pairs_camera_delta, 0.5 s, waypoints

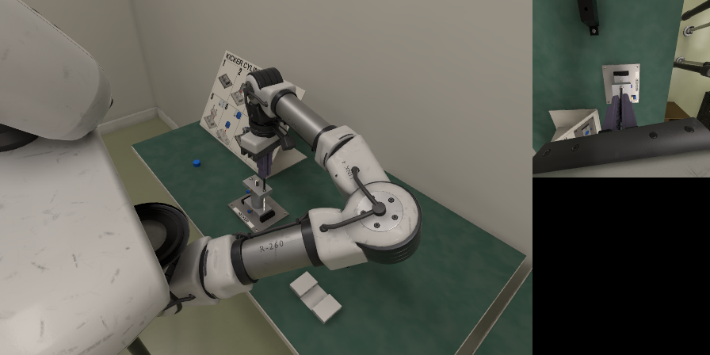R -4 -15 773, 0 75 66, -66 49 -57, 5. Base. Camera 669, 1 -75 -66

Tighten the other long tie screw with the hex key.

position x=+0 y=-5 z=-4 rotation rx=+0.0 ry=-0.3 rz=-0.3 grip=-4 | base forward=+0 left=+0 turn_left=+0.0
